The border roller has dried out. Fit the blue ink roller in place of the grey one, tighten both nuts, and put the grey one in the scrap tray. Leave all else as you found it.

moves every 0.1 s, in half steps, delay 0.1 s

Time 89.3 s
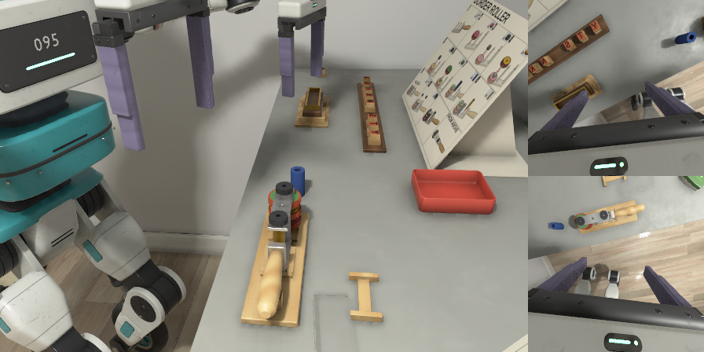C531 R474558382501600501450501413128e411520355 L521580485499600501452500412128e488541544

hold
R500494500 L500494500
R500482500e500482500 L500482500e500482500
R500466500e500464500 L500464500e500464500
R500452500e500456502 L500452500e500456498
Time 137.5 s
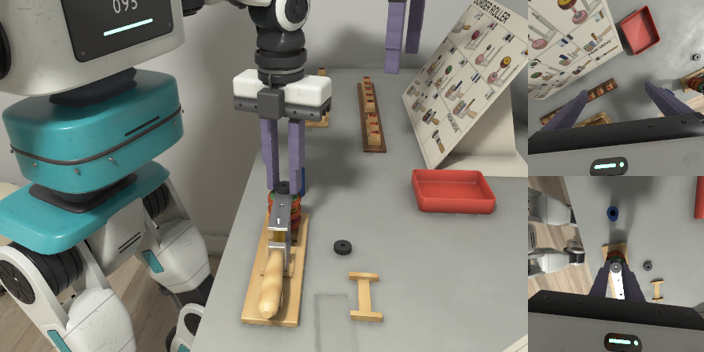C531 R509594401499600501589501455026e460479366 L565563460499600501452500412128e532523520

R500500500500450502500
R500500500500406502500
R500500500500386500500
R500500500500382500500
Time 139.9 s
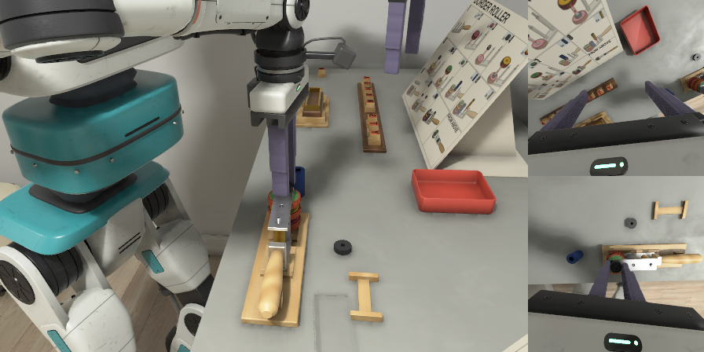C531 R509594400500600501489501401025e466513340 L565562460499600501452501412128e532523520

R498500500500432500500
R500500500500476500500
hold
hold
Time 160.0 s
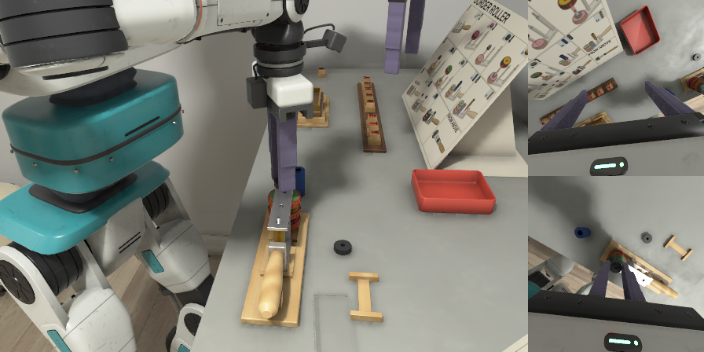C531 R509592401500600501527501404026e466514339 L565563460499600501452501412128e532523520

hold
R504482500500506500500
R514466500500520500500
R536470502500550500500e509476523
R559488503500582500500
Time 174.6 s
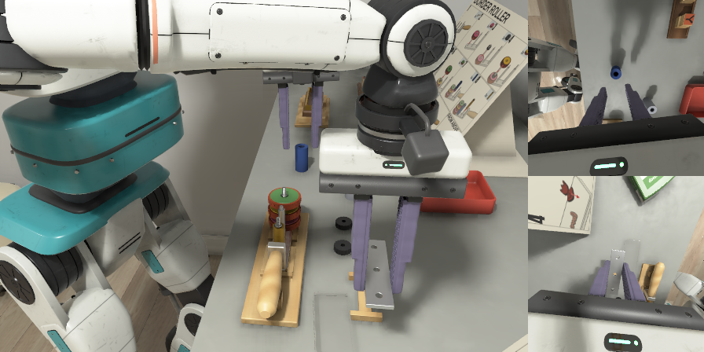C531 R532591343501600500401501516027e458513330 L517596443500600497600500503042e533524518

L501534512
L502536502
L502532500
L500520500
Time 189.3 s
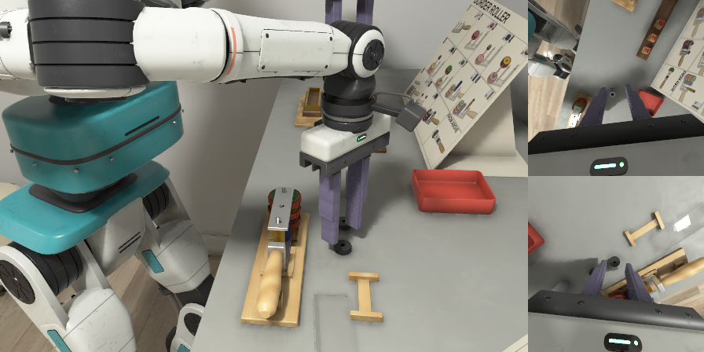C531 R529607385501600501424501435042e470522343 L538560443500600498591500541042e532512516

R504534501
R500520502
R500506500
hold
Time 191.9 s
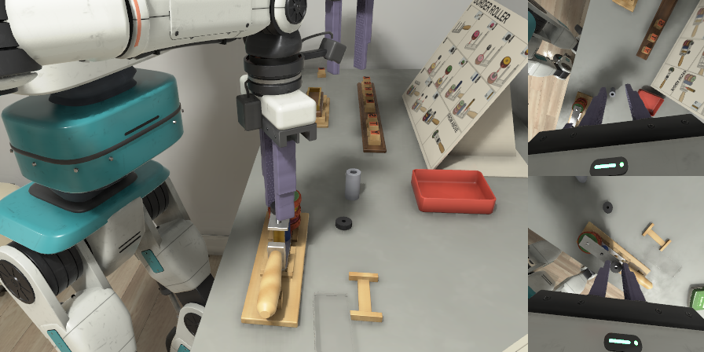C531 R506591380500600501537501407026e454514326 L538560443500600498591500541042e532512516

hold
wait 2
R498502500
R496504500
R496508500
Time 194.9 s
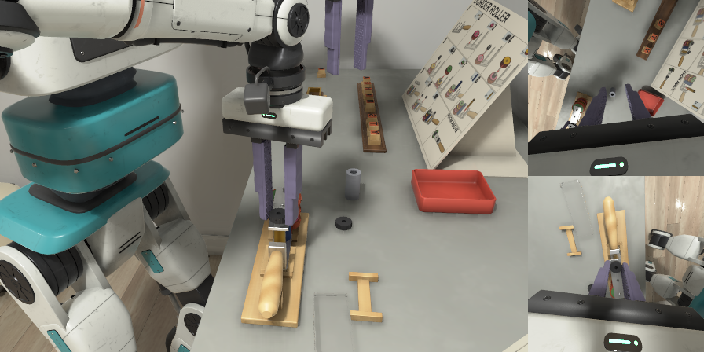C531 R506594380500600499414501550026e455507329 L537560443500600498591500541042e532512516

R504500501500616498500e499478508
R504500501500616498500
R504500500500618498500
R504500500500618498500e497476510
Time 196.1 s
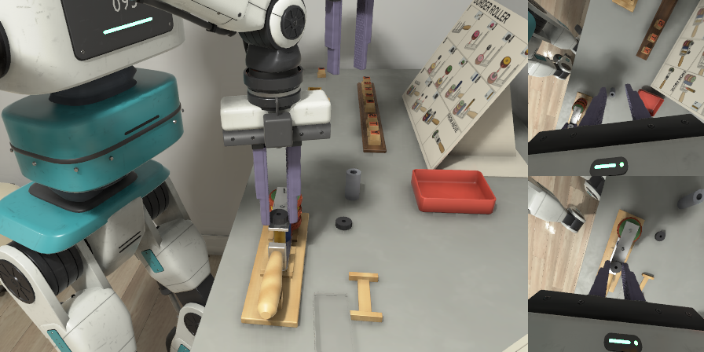C531 R506594380499600501599501487026e453491337 L538561443500600498591500541042e532512516

R498500498500524502500
hold
hold
hold
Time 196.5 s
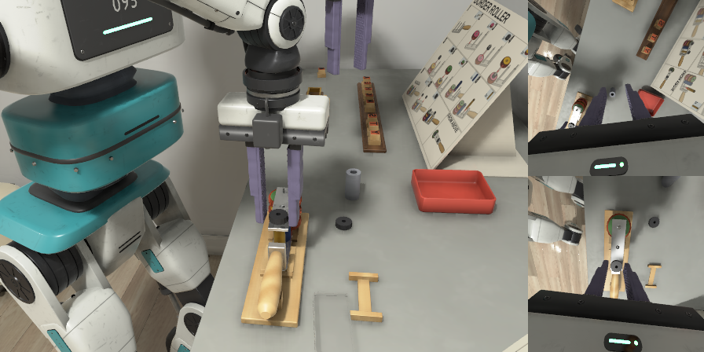C531 R506594380499600501597501476034e453490337 L538560443500600498591500541042e532512516

R500500502500492500500
R502498504500450500500
R503496506500406500500
R502496504500386500500
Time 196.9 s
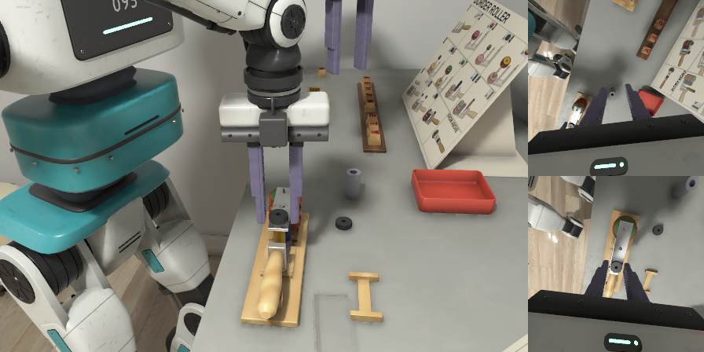C531 R506593381499600500599501513034e454493336 L538560443500600498591500541042e532512516

R500498502500382498500e503522488
R500500500500382498500
R500500500500382500500
R500500500500382500500
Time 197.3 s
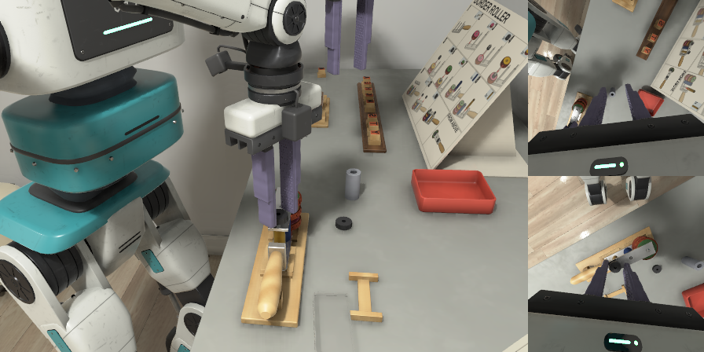C531 R505593381499600499561501579034e454497333 L538560443500600498591500541042e532512516

R502500500500384500500
R500500500500384500500e501520490
R500500500500382500500
R500500500500382500500
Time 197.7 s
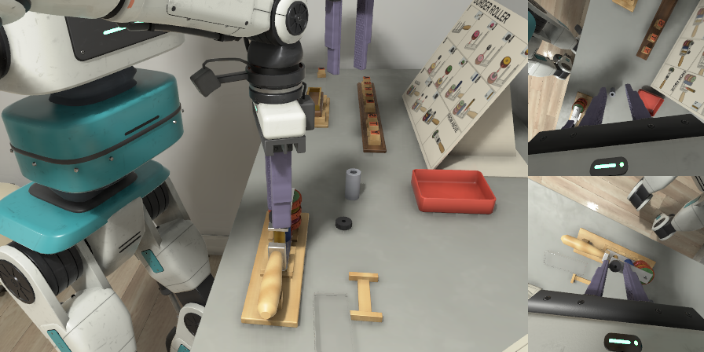C531 R506593380500600499466501594034e455504330 L538560443500600498591500541042e532512516

R500502500500382500500
R502502500500382500500e499512494
R500500500500382500500
R500498500500382500500
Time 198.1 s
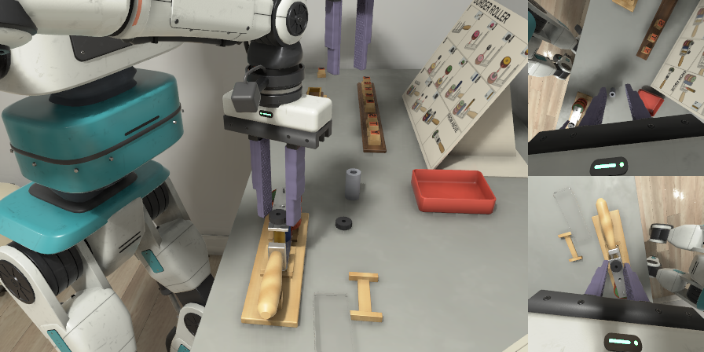C531 R506593380501600499409501542034e455507329 L538561443500600498591500541042e532512516

R500500500500384500500
R500502500500384500500
R498502500500382500500e500510496
R500500500500382500500
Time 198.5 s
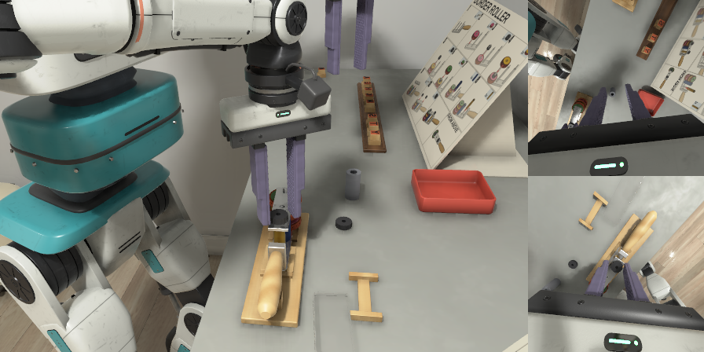C531 R506593380501600501410501456034e455511327 L538560443500600498591500541042e532512516

R500500500500382500500
R500500500500382500500
R500498500500382500500
R500500500498382500500e502508500
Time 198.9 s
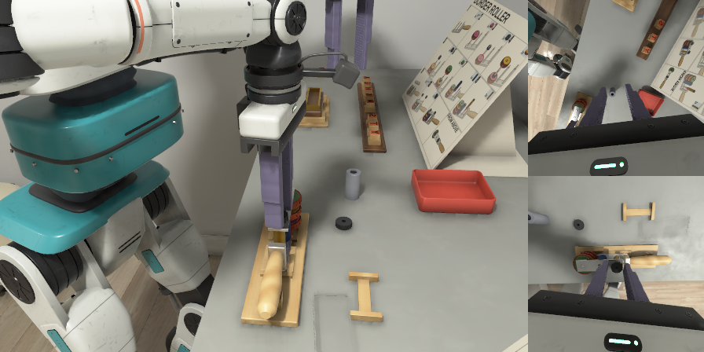C531 R506593381500600502490502401034e455515326 L538560443500600498591500541042e532512516

R500500500498390500488
R500500500500432500500
hold
R500500500500498500500
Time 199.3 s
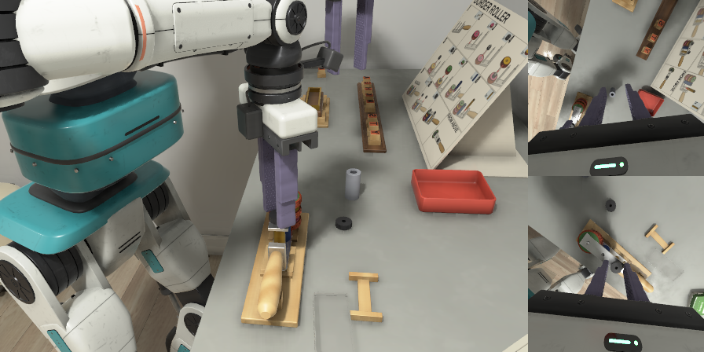C531 R506593381500600501541502409034e455516326 L538560443500600498591500541042e532512516

hold
hold
hold
hold
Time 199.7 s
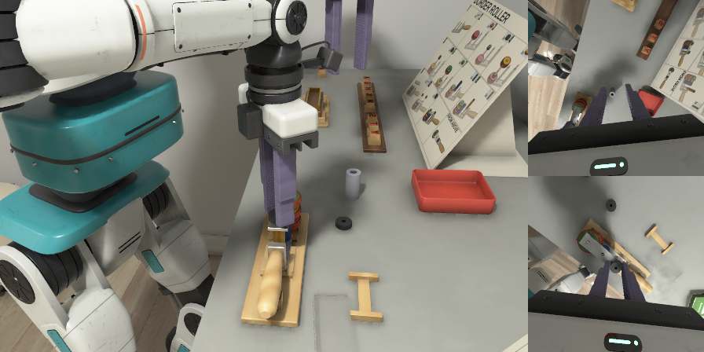C531 R506593381499600501541501409025e455516326 L538560443500600498591500541042e532512516

R500500500500508500500
R500500500500550500500
R500500500500594500500e498484502
R500500500500612500500
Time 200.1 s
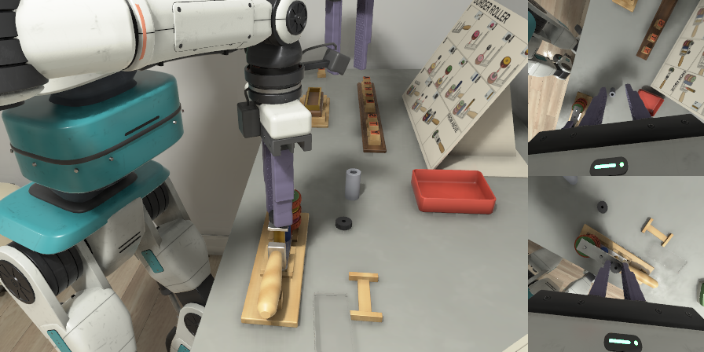C531 R507593380500600501505501400025e455514326 L538560443500600498591500541042e532512516

R498500502500616500500
R500500502500618500500
R500500502500618500500
R498500502500618500500e499482504
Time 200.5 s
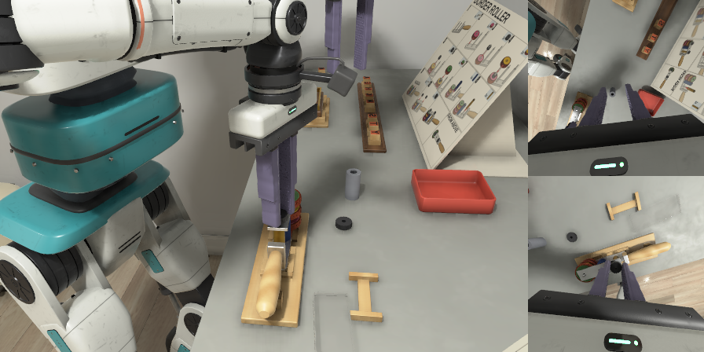C531 R506593380501600501426501433025e455512327 L537560442500600498591500541042e532512516

R498500502500618500500
R498500502500618500500
R500500504502618500500
R500500504502618500500e499482506
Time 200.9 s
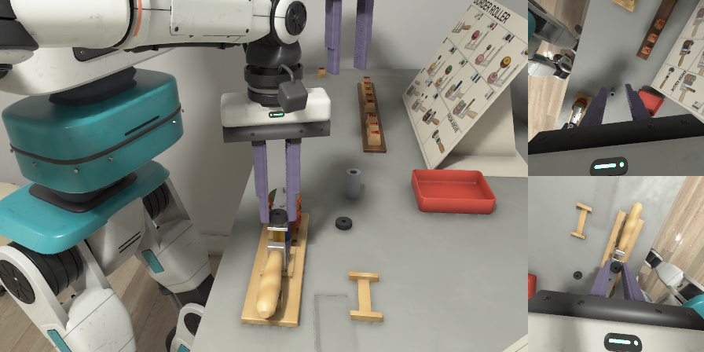C531 R506593380501600500401501517025e454509327 L538560443500600498591500541042e532512516

R500502504500618500500
R500502504500616500500
R502502504500616498500
R502502504500618498500e499476510
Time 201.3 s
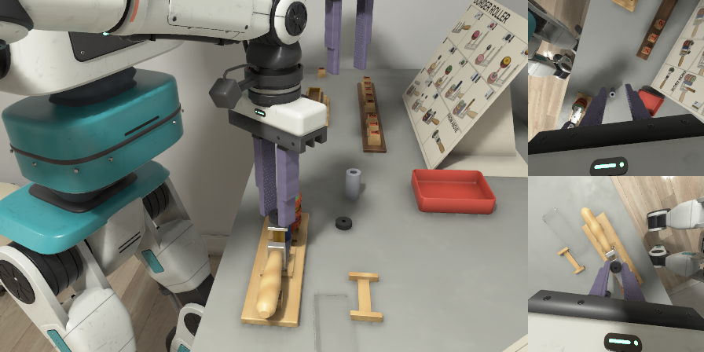C531 R505593380500600499451501587025e454505329 L537560443500600498591500541042e532512516

R502502504502618498500
R502502502502618500500
R502502502500618500500
R502502502500618500500e500472516
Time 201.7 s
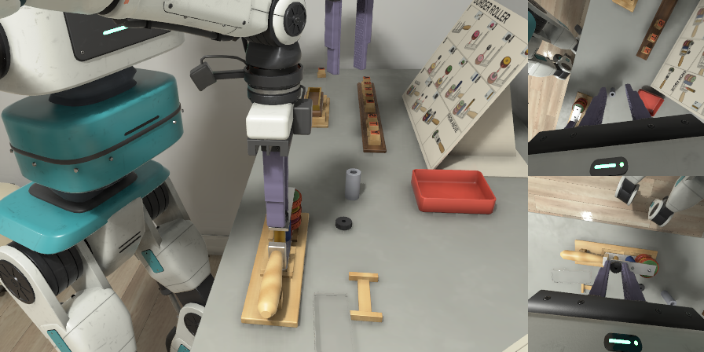C531 R505593381499600499538501593025e454500331 L537560443500600498591500541042e532512516

R502502500500618500500
R502500500500618500500
R502500500500618500500
R500500498500618500500
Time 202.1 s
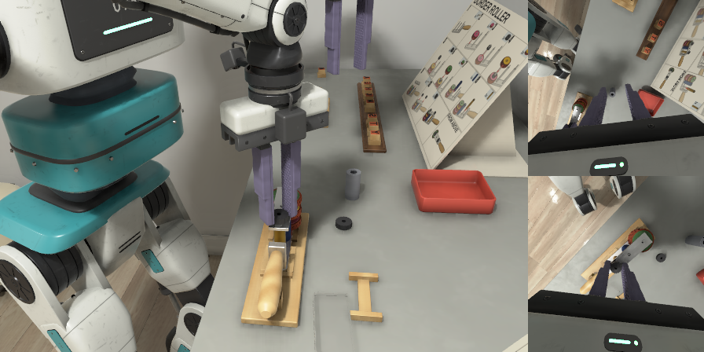C531 R506593381499600500592501539025e454496334 L538561443500600498591500541042e532512516

R500500498500610500500
R500500498500568500500
hold
hold
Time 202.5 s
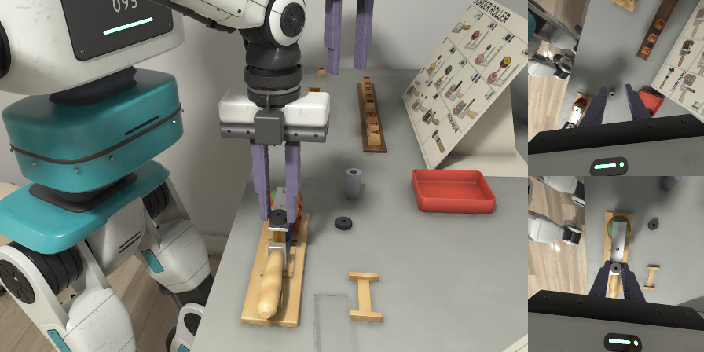C531 R506593381499600501597501476025e454491337 L538560443500600498591500541042e532512516

hold
R500500500500500500514
R500500500500500500508
hold
hold
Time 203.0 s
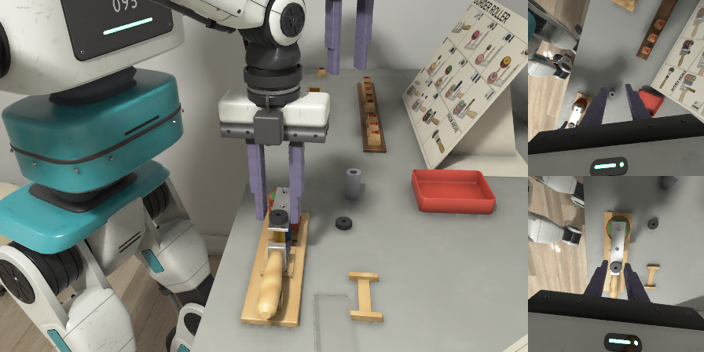C531 R506593381499600501597501477039e454491337 L538560443500600498591500541042e532512516

hold
hold
R500500500500474500500
R500500500500426500500e503514492
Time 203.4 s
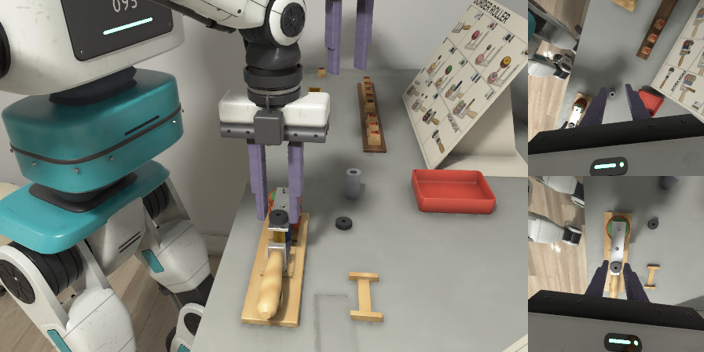C531 R506593381499600501599501484033e454491337 L538560443500600498591500541042e532512516

R502502500500394500500
R500502500498384500500
R500502500500382500500
R500500500500382500500
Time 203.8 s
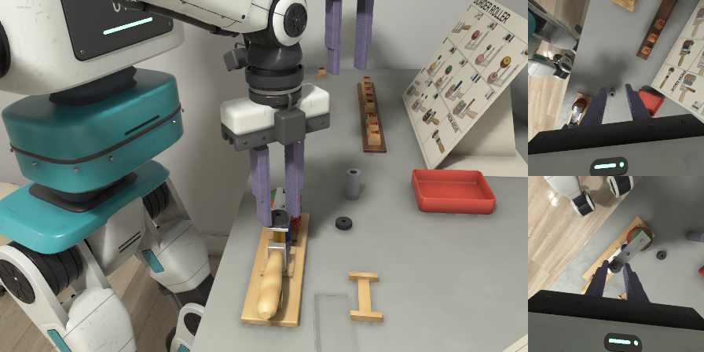C531 R506593381499600499584501555033e454495334 L538560443500600498591500541042e532512516

R500500498500382498500
R500500500500382500500e499520488
R500500500500384500500
R500500502500384500500
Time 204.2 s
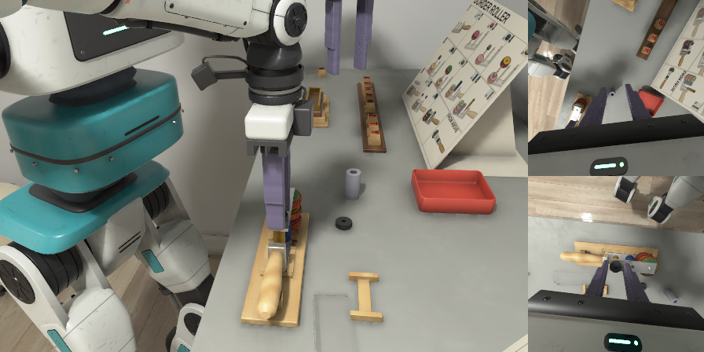C531 R505593380500600499499501600033e454502330 L538561443500600498591500541042e532512516

R500500500500382500500
R500500500500382500500e501516492
R500500500500382500500
R500500500500382500500
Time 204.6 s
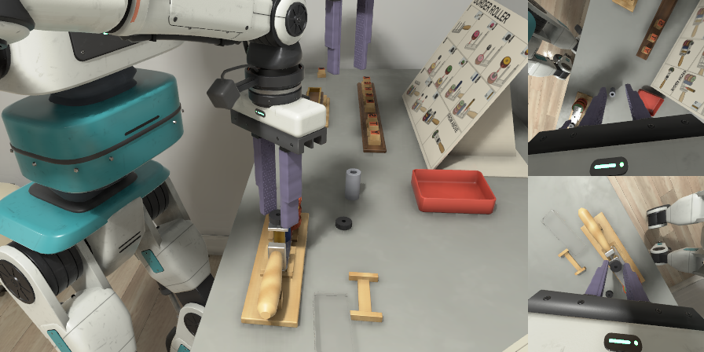C531 R506593380501600499421501561033e455507328 L538560443500600498591500541042e532512516

R500502500500382500500
R500500500500382500500e500512496
R500500500500382500500
R500500500500384500500
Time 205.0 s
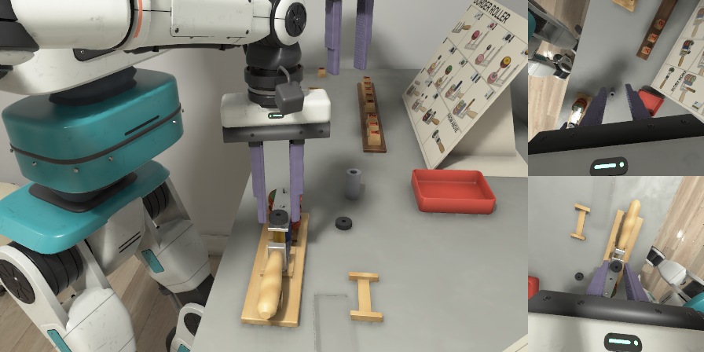C531 R506593380502600500403502476033e455510327 L538561443500600498591500541042e532512516

R500500500500384500500
R500500500500382500500e502512498
R500500500500382500500
R500500500498382500500
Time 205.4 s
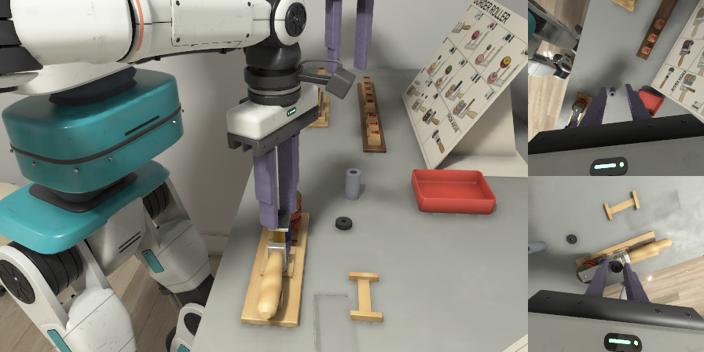C531 R506593380501600502448502415033e455513326 L538560443500600498591500541042e532512516

R500500500498382500500
R500500502500382500500e500506498
R500500500500410500488
R500500500500458500500
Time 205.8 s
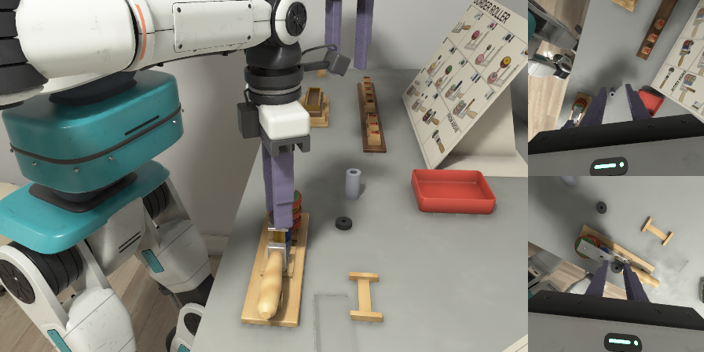C531 R506593381500600501537501407033e455516326 L538560443500600498591500541042e532512516

R500500500500490500500
hold
R500500500500500500500
hold
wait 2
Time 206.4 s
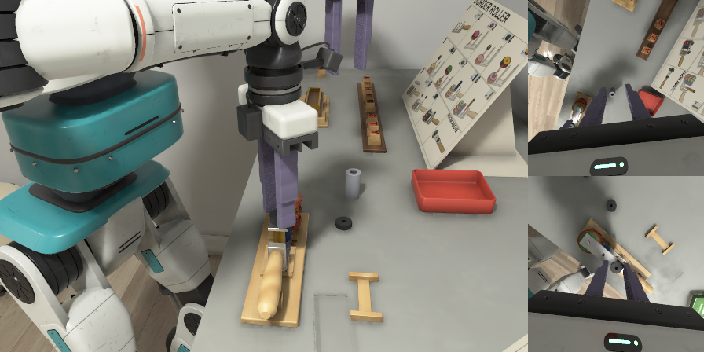C531 R506593381500600501541501409033e455516326 L538560443500600498591500541042e532512516

hold
hold
R500500500500526500500
R500500500500574500500
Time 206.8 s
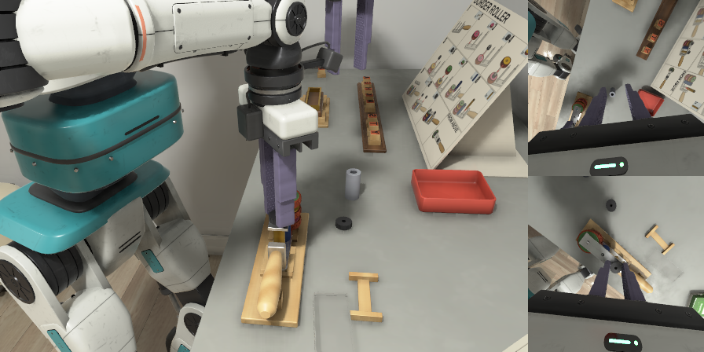C531 R506593381500600501539501408026e455516326 L538560443500600498591500541042e532512516

R500500500500608500500
R500500500500616500500e501482506
R500500500500616500500
R500500500500618500500
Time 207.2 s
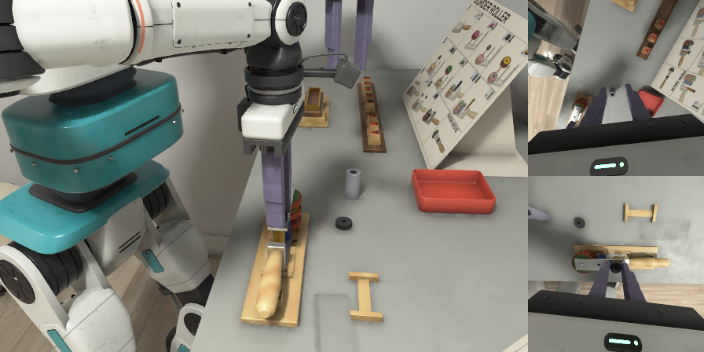C531 R506593380501600501452501412026e455513326 L538561443500600498591500541042e532512516

R500500502500618500500
R500500502500618500500
R500500504500618500500e501482506
R500500504500618500500
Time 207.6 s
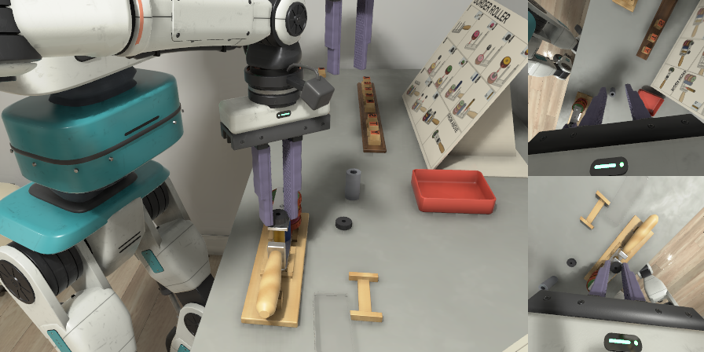C531 R506593380501600500401501483026e455510327 L538560442500600498591500541042e532512516

R500500504502618500500
R502500504502618500500e499482506
R502500504502618500500
R502500504500618498500
